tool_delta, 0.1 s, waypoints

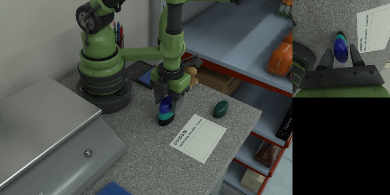R 65 509 558, 0 100 0, 77 0 -63, 47. Camera 578, 0 66 75, 100 0 0

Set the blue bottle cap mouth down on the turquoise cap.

R500500500500500499521
